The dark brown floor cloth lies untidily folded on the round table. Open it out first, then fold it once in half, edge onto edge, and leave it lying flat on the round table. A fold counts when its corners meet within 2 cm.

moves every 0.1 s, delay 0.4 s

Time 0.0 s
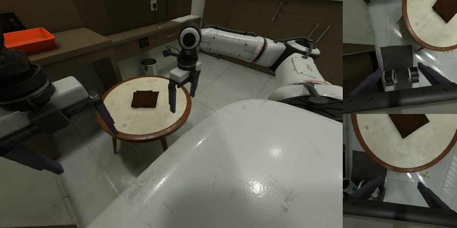C548 R514596351500600500569500573128e587539336 L448574285500600500569500573128e401516227

hold
R500503500 L500503500
R500510500e500509500 L500510500e500509500
R500518500e500518500 L500518500e500518500
R500522500e500522500 L500521500e500522500
R500519500e500521500 L500519500e500520500
R500513500e500516500 L500513500e500515500
L500505500
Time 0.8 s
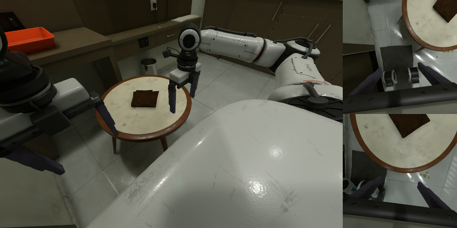C548 R514596351500600500569500573128e587538336 L448575285500600500569500573128e401515227

hold
hold
hold
hold
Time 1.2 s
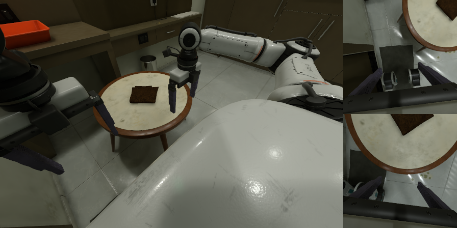C548 R514596351500600500569500573128e587539336 L448574285500600500569500573128e401516227

R495503508501503500460 L499504502501503500460
R488507518502508500460 L499508504503507500460
R481510528502512500460 L498512505505512500460
R477512535503514500460 L498514506507515501500
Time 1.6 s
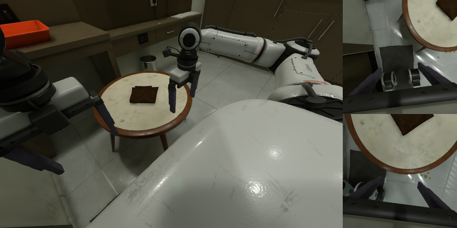C548 R514596351500600500569500573128e587539336 L448574285500600500569500573128e401517227

R475513538504516501460 L497516507507515502460
R474514539504517501460 L497516508507516502460
R473514540504517502474e469508510 L497517508507516502460
R472513541505516502500 L497517508507516502476
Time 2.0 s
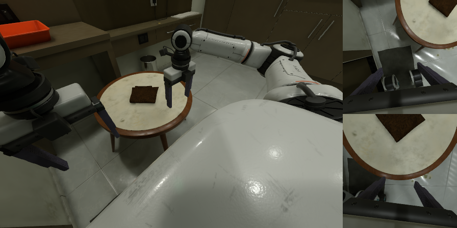C548 R508599360500600502578498563093e582542339 L447578287500600506578496563112e400519226

R473512542505516502500 L498516508507516503500
R473513541505517502500 L497516507507516503500
R473514541505517502500 L497517507508516504500e494509491
R472513541505516503500 L497517508508515504500e495508492
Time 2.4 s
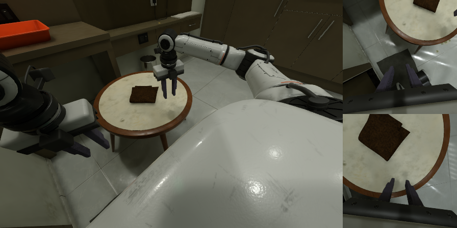C548 R497605377500600507591497541039e568547344 L446585290500599516591493542038e397524224

R475512538505515503500 L498515507507514504500
R478510533505513502500 L498513506506512504500
R483507524504510502500 L498509504504508503500
R489504516503506502500 L499506503503505502500
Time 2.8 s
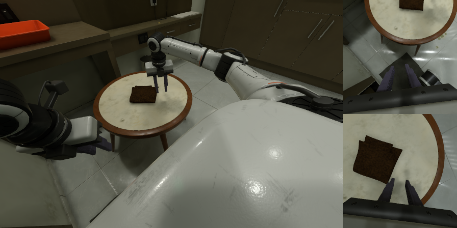C548 R486611394501599512598497518039e551551347 L445592294500596527598495517038e394529220

R495501509502503501500
hold
hold
R500500501
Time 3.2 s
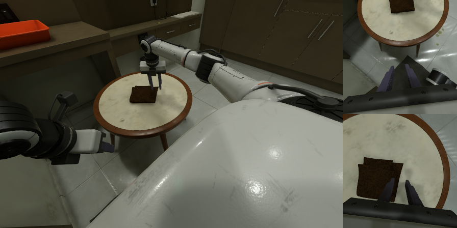C548 R478615406501599516600499500039e534551346 L444597296500594535600499502038e393532218

hold
hold
R498508501502503500500
R497517501504505500500
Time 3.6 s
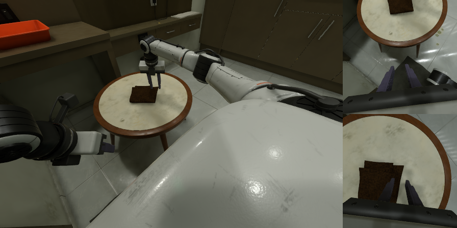C548 R477615408501599517600500498039e532551346 L444598296500593536600500501038e393533218

R497521500503504500500
R499517501
R500510500
hold
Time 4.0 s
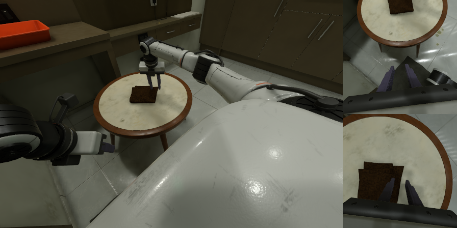C548 R476618408501598519600500496039e532551345 L444598296500593536600500501038e393533218

R500501500
hold
R500501500500500500462
R499501500
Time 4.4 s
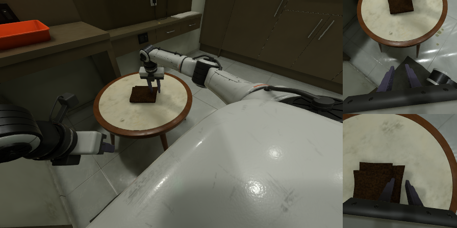C548 R476623408501598521600500493039e531555345 L444598296500593536600500501038e393533218

R497501500
R494501500
R491501500
R492501501
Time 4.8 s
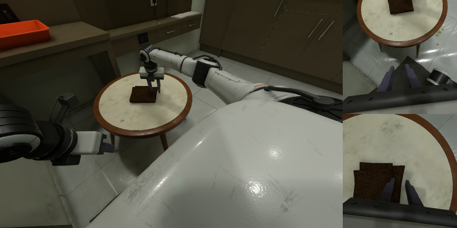C548 R476623408501598521600500493039e531555345 L444598296500593536600500501038e393533218

R493501501
R495501500
hold
R499501500
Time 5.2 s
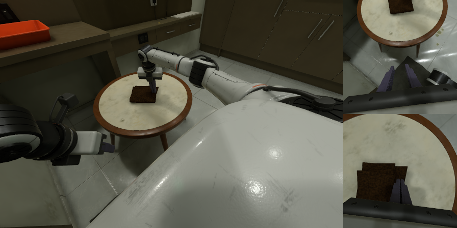C548 R473624408501598521600500493003e528554344 L444598296500593535600500501038e393533218

hold
hold
R500489494499501500500
R501477486
